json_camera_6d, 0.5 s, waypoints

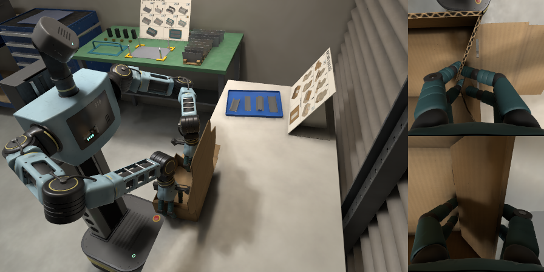R -118 268 993, 8 81 58, -28 57 -77, 50, tips 19 -37 132, 19 29 131, -19 28 131, -19 -43 133. L -40 121 1143, 5 75 66, 30 -64 70, 0, tips 18 -17 116, 19 -31 134, -19 -25 134, -19 -11 112. Base. Camera 1687, -6 -74 -67
{"right": {"position": [-0.118, 0.268, 0.993], "rotation": [0.958, 0.101, -0.268, -0.276, 0.572, -0.772], "gripper": 0.050, "thumb": [0.019, -0.037, 0.132], "index": [0.019, 0.029, 0.131], "middle": [-0.019, 0.028, 0.131], "ring": [-0.019, -0.043, 0.133]}, "left": {"position": [-0.040, 0.121, 1.143], "rotation": [-0.951, -0.164, 0.262, 0.304, -0.643, 0.703], "gripper": 0.000, "thumb": [0.018, -0.017, 0.116], "index": [0.019, -0.031, 0.134], "middle": [-0.019, -0.025, 0.134], "ring": [-0.019, -0.011, 0.112]}, "base": [0.000, 0.000, 0.000]}

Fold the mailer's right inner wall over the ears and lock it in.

{"right": {"position": [-0.119, 0.265, 0.969], "rotation": [0.902, -0.011, -0.431, -0.320, 0.653, -0.687], "gripper": 0.039, "thumb": [0.019, -0.027, 0.131], "index": [0.019, 0.028, 0.131], "middle": [-0.019, 0.028, 0.131], "ring": [-0.019, -0.026, 0.130]}, "left": {"position": [-0.040, 0.126, 1.148], "rotation": [-0.951, -0.175, 0.256, 0.306, -0.665, 0.682], "gripper": 0.000, "thumb": [0.019, -0.026, 0.106], "index": [0.019, -0.007, 0.130], "middle": [-0.019, -0.006, 0.129], "ring": [-0.019, -0.021, 0.104]}, "base": [0.000, 0.000, 0.000]}
